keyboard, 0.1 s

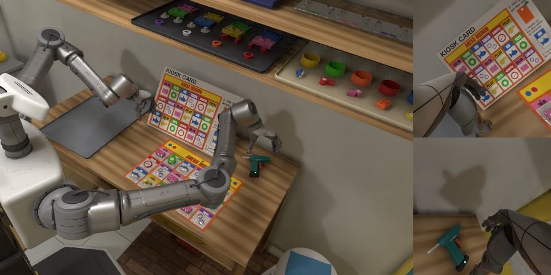R 316 918 952, 2 100 -8, 99 0 17, 97, tips 10 -4 134, 25 112 135, 6 106 135, -11 106 132. L -187 930 1138, 0 100 0, -57 0 -82, 54, tips 13 -15 134, 26 -86 136, 7 -86 136, -11 -43 71. Base. Camera 1063, 6 68 74, 100 -9 0

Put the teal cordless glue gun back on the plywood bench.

esc
